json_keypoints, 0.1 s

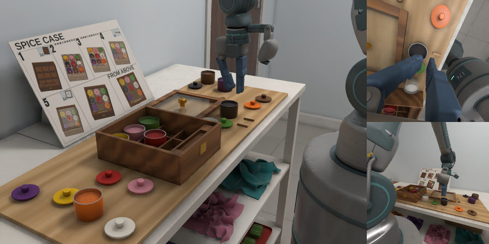R 444 -67 908, -8 0 -100, -97 -23 8, 13. Base. Camera -175 806 1270, 63 -66 -41, -72 -69 0
{"arm": {"points": [453.0, -67.0, 1027.2, 459.6, -63.2, 906.4, 427.6, -70.9, 908.9]}, "base": [0.0, 0.0, 0.000]}

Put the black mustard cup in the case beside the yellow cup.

{"arm": {"points": [451.7, -73.6, 1011.5, 458.9, -71.2, 890.6, 426.9, -78.9, 893.1]}, "base": [0.1, -0.1, 0.000]}
